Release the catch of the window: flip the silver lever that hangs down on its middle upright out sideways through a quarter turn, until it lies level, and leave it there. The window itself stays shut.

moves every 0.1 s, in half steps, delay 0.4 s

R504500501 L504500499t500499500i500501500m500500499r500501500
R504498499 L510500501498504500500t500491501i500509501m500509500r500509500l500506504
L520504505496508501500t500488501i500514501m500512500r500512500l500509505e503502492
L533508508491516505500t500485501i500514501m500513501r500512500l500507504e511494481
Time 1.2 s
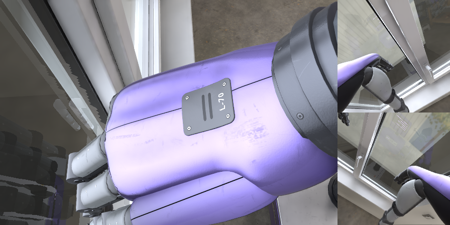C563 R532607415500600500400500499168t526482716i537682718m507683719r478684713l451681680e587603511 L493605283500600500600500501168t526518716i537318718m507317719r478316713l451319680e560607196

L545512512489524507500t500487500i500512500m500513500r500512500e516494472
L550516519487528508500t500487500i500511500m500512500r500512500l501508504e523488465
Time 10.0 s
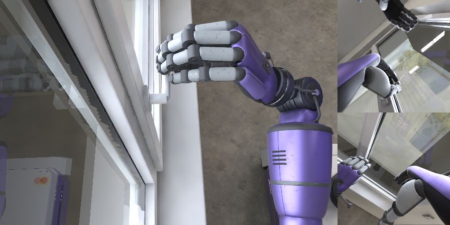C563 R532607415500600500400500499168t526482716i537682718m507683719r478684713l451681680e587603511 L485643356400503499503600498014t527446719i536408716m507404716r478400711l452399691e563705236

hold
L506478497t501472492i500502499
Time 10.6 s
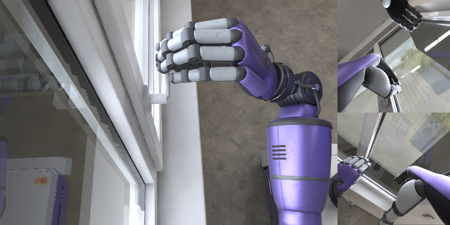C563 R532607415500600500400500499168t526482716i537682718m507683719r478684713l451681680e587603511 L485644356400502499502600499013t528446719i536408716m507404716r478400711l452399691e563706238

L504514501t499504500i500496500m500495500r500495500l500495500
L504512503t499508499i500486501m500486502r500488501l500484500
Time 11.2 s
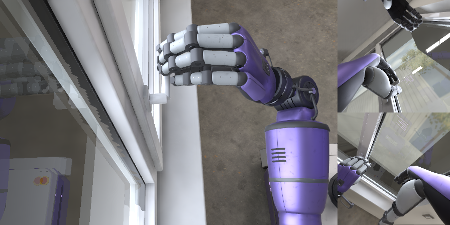C563 R532607415500600500400500499168t526482716i537682718m507683719r478684713l451681680e587603511 L486646355400500499500600500033t527454719i536395717m507393717r478389712l452386691e564707237

L548496502t500501500i500500501m500492501e506508501
L558498502e506510503
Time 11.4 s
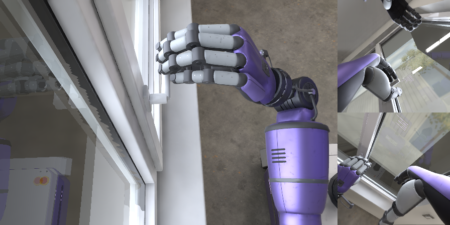C563 R532607415500600500400500499168t526482716i537682718m507683719r478684713l451681680e587603511 L486647355400499499499600500053t526461718i536381718m507383718r478380713l452377692e565707237

L570496501e509516505
L578498502e511518508
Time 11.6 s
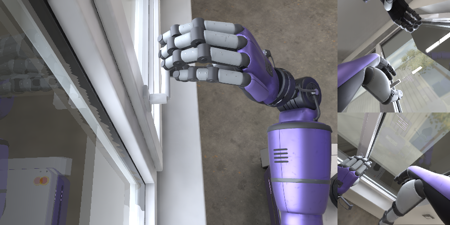C563 R532607415500600500400500499168t526482716i537682718m507683719r478684713l451681680e587603511 L491647355400500499500600500071t526467718i537368719m507371719r478370712l452366692e565708237

L576496502e511518511
L568498503e511518511
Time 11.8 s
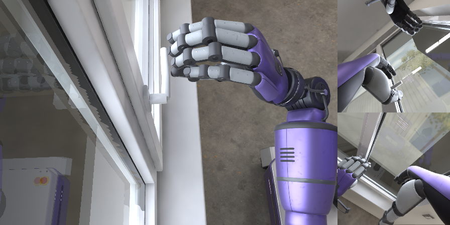C563 R532607415500600500400500499168t526482716i537682718m507683719r478684713l451681680e587603511 L497647355400500499500600500071t526467718i537369719m507370719r478369712l452365691e566709237

L554498503e509512507
L538496501e506508503
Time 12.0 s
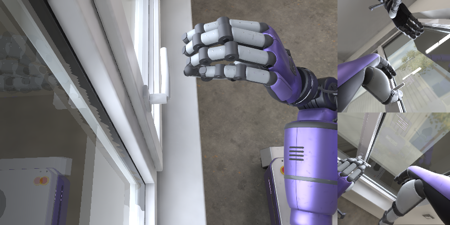C563 R532607415500600500400500499168t526482716i537682718m507683719r478684713l451681680e587603511 L504647356400500499500600500071t526467718i537370719m507370719r478369712l452365691e567711238

L526496499
L516500502500500500500
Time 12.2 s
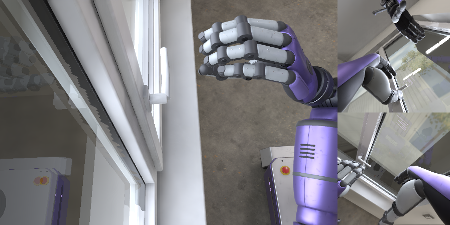C563 R532607415500600500400500499168t526482716i537682718m507683719r478684713l451681680e587604511 L512647356400500499500600500071t526467718i537370719m507370719r478369712l452365691e568714240

L510498503
hold
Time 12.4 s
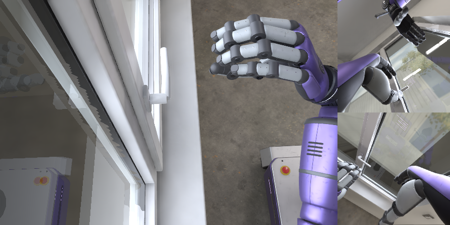C563 R532607415500600500400500499168t526482716i537682718m507683719r478684713l451681680e587603511 L516646356400500499500600500071t526467718i537370719m507370719r478369712l452365691e569714241

hold
hold
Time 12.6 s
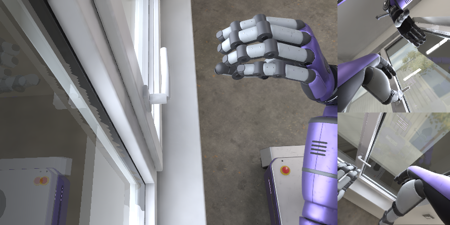C563 R532607415500600500400500499168t526482716i537682718m507683719r478684713l451681680e587603511 L518647356400500499500600500071t526467718i537370719m507370719r478369712l452365691e570715242

hold
hold
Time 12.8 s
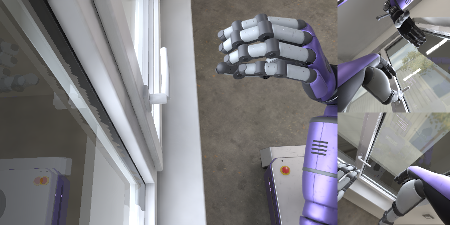C563 R532607415500600500400500499168t526482716i537682718m507683719r478684713l451681680e587603511 L518647356400500499500600500071t526467718i537370719m507370719r478369712l452365691e570715242

hold
hold
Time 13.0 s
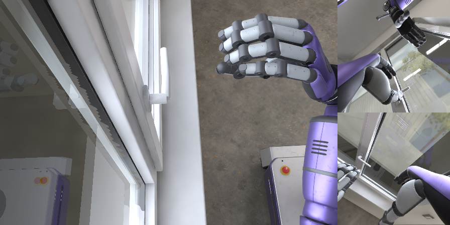C563 R532607415500600500400500499168t526482716i537682718m507683719r478684713l451681680e587603511 L518647356400500499500600500071t526467718i537370719m507370719r478369712l452365691e570715242

hold
hold
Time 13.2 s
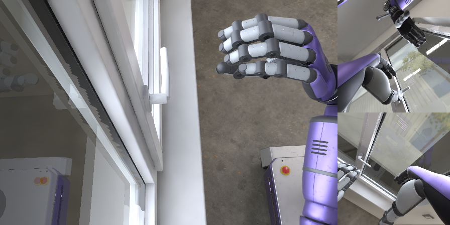C563 R532607415500600500400500499168t526482716i537682718m507683719r478684713l451681680e587603511 L518647356400500499500600500071t526467718i537370719m507370719r478369712l452365691e570715242

hold
hold
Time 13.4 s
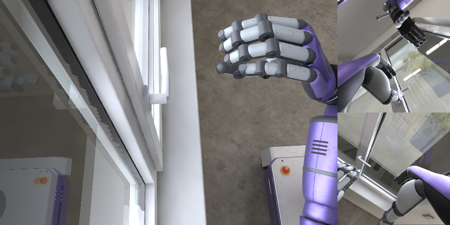C563 R532607415500600500400500499168t526482716i537682718m507683719r478684713l451681680e587603511 L518647356400500499500600500071t526467718i537370719m507370719r478369712l452365691e570715242

hold
hold
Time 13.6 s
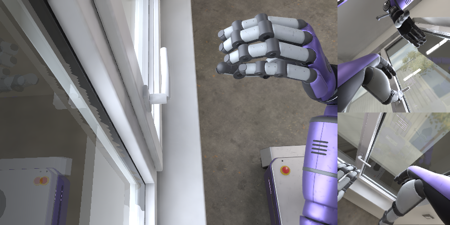C563 R532607415500600500400500499168t526482716i537682718m507683719r478684713l451681680e587603511 L518647356400500499500600500071t526467718i537370719m507370719r478369712l452365691e570715242

done
